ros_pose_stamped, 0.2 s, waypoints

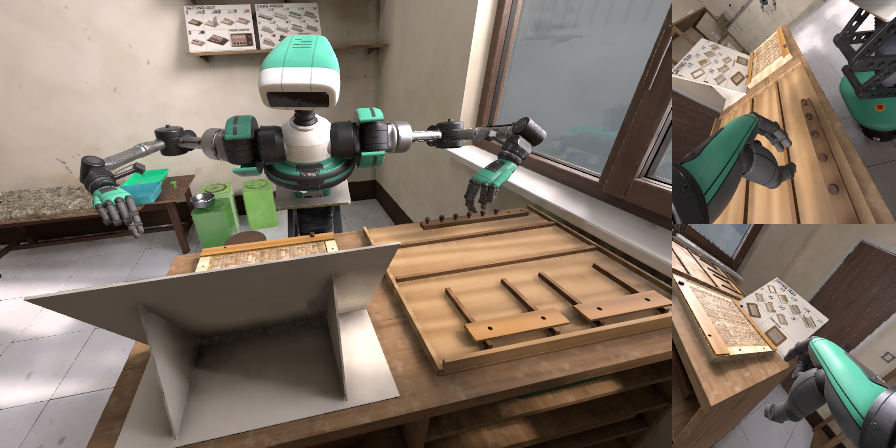R 418 -434 113, 36 32 -88, 66 58 48, 50, tips 15 2 124, 15 91 125, 6 44 74, -9 40 66, -21 40 59. L 373 470 83, 1 0 -100, -30 95 0, 24, tips 14 -28 124, 23 -66 126, 6 -66 125, -10 -40 66, -22 -39 59. Base. Camera 1102 19 476, -87 5 -49, 9 100 -4
right_pose: {position: {x: 0.4181, y: -0.4338, z: 0.1135}, orientation: {x: 0.398, y: 0.883, z: 0.227, w: 0.103}}
right_gripper: {position: 0.0504}
right_thumb: {thumb_x: 0.0150, thumb_y: 0.0020, thumb_z: 0.1243}
right_index: {index_x: 0.0153, index_y: 0.0913, index_z: 0.1254}
right_middle: {middle_x: 0.0064, middle_y: 0.0436, middle_z: 0.0744}
right_ring: {ring_x: -0.0095, ring_y: 0.0404, ring_z: 0.0663}
right_little: {little_x: -0.0215, little_y: 0.0396, little_z: 0.0594}
left_pose: {position: {x: 0.3728, y: 0.4699, z: 0.0832}, orientation: {x: -0.152, y: 0.988, z: -0.001, w: 0.003}}
left_gripper: {position: 0.0235}
left_thumb: {thumb_x: 0.0144, thumb_y: -0.0279, thumb_z: 0.1243}
left_index: {index_x: 0.0234, index_y: -0.0664, index_z: 0.1258}
left_middle: {middle_x: 0.0061, middle_y: -0.0663, middle_z: 0.1252}
left_ring: {ring_x: -0.0100, ring_y: -0.0401, ring_z: 0.0659}
left_little: {little_x: -0.0216, little_y: -0.0386, little_z: 0.0591}
base: {forward: 0.0000, left: 0.0000, turn_left: 0.000}

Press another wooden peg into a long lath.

right_pose: {position: {x: 0.4185, y: -0.4338, z: 0.1131}, orientation: {x: 0.398, y: 0.883, z: 0.227, w: 0.102}}
right_gripper: {position: 0.0501}
right_thumb: {thumb_x: 0.0149, thumb_y: 0.0018, thumb_z: 0.1243}
right_index: {index_x: 0.0153, index_y: 0.0914, index_z: 0.1254}
right_middle: {middle_x: 0.0064, middle_y: 0.0436, middle_z: 0.0745}
right_ring: {ring_x: -0.0095, ring_y: 0.0404, ring_z: 0.0664}
right_little: {little_x: -0.0214, little_y: 0.0396, little_z: 0.0595}
left_pose: {position: {x: 0.3458, y: 0.5197, z: 0.0819}, orientation: {x: -0.161, y: 0.987, z: 0.002, w: 0.000}}
left_gripper: {position: 0.0239}
left_thumb: {thumb_x: 0.0146, thumb_y: -0.0285, thumb_z: 0.1243}
left_middle: {middle_x: 0.0060, middle_y: -0.0668, middle_z: 0.1252}
left_ring: {ring_x: -0.0100, ring_y: -0.0401, ring_z: 0.0660}
left_little: {little_x: -0.0214, little_y: -0.0386, little_z: 0.0591}
base: {forward: 0.0000, left: -0.0002, turn_left: 0.000}
